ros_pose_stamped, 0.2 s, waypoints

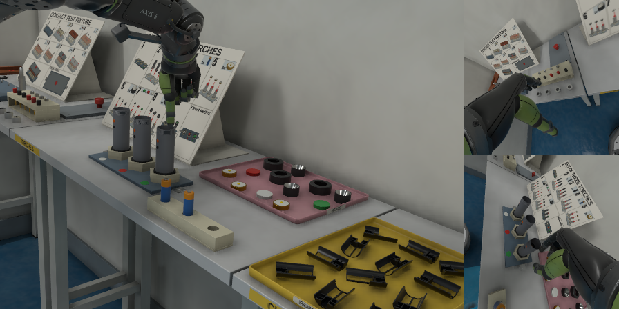R 302 -477 159, 2 -1 -100, 84 54 1, 16, tips 15 25 124, 15 69 125, 6 43 72, -10 41 64, -22 40 58. L 390 216 182, 0 -1 -100, -100 0 0, 96, tips 15 12 123, 21 -106 124, 4 -106 125, -13 -107 122, -28 -104 102. Base. Camera -569 -1053 422, 85 43 -31, 47 -88 7
right_pose: {position: {x: 0.3018, y: -0.4769, z: 0.1593}, orientation: {x: 0.480, y: 0.877, z: 0.000, w: 0.013}}
right_gripper: {position: 0.0157}
right_thumb: {thumb_x: 0.0148, thumb_y: 0.0252, thumb_z: 0.1241}
right_index: {index_x: 0.0155, index_y: 0.0688, index_z: 0.1254}
right_middle: {middle_x: 0.0062, middle_y: 0.0431, middle_z: 0.0725}
right_ring: {ring_x: -0.0103, ring_y: 0.0410, ring_z: 0.0645}
right_little: {little_x: -0.0216, little_y: 0.0399, little_z: 0.0578}
left_pose: {position: {x: 0.3896, y: 0.2155, z: 0.1817}, orientation: {x: 0.707, y: -0.707, z: 0.003, w: 0.001}}
left_gripper: {position: 0.0960}
left_thumb: {thumb_x: 0.0150, thumb_y: 0.0120, thumb_z: 0.1231}
left_index: {index_x: 0.0211, index_y: -0.1057, index_z: 0.1242}
left_middle: {middle_x: 0.0040, middle_y: -0.1062, middle_z: 0.1253}
left_ring: {ring_x: -0.0126, ring_y: -0.1069, ring_z: 0.1215}
left_little: {little_x: -0.0281, little_y: -0.1044, little_z: 0.1022}
base: {forward: 0.0000, left: 0.0000, turn_left: 0.000}

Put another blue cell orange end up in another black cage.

right_pose: {position: {x: 0.2687, y: -0.5117, z: 0.1489}, orientation: {x: 0.451, y: 0.893, z: -0.001, w: 0.009}}
right_gripper: {position: 0.0156}
right_thumb: {thumb_x: 0.0149, thumb_y: 0.0250, thumb_z: 0.1241}
right_index: {index_x: 0.0154, index_y: 0.0685, index_z: 0.1253}
right_middle: {middle_x: 0.0062, middle_y: 0.0431, middle_z: 0.0737}
right_ring: {ring_x: -0.0103, ring_y: 0.0410, ring_z: 0.0652}
right_little: {little_x: -0.0211, little_y: 0.0399, little_z: 0.0585}
left_pose: {position: {x: 0.3892, y: 0.2152, z: 0.1819}, orientation: {x: 0.707, y: -0.707, z: 0.003, w: 0.001}}
